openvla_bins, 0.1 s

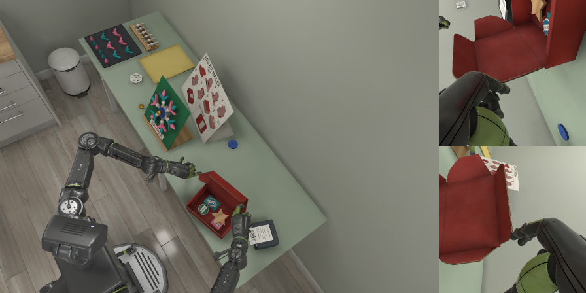R 108 315 1355, 44 -2 90, -30 -95 12, 90, tips 15 -6 125, 24 100 126, 6 99 126, -10 40 66, -21 39 59. L -140 96 1545, 51 -33 80, -76 -61 23, 71, tips 15 12 123, 15 -104 124, 6 -43 74, -10 -40 66, -21 -39 60. Base. Camera 2444, 10 -47 -88

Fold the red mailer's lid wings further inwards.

135 134 129 123 129 115 253 127 127 127 128 130 127 128 130 127 128 128 128 128 128 128 128 128 128 128 128 128 188 128 128 128 128 128 128 128 128 128 128 128 128 128 128 128 128 128 128
